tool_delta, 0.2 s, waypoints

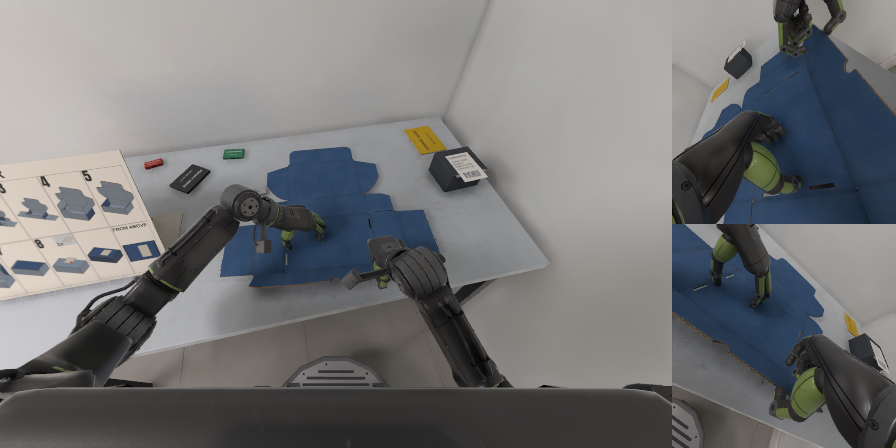R 95 566 263, 1 100 -2, -17 2 98, 21, tips 17 22 106, 17 73 108, 6 44 75, -9 40 66, -21 39 59. L -86 599 360, 1 100 1, -94 1 -35, 68, tips 14 -6 124, 20 -89 125, 4 -89 125, -12 -90 122, -27 -91 108. Base. Head 0 55. Camera 1418, 0 82 57, 100 0 0

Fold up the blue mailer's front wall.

R501507496510500500496t502504498i500500500m500500500l500500500 L502502505499501500501t501501500i501500500m500500500r500500500l500500500 B500500500
